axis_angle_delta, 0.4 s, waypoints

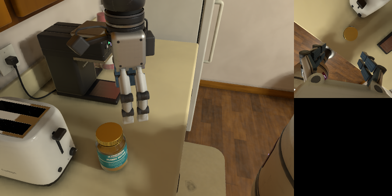R 357 339 245, 0 0 -100, 95 -31 0, 108. Camera 40 484 533, 67 -39 -64, -51 -86 0

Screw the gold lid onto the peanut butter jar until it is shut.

position: -0.5 -0.6 0.2; rotation: -0.79 0.62 0.01 0.4; gripper: 12.0
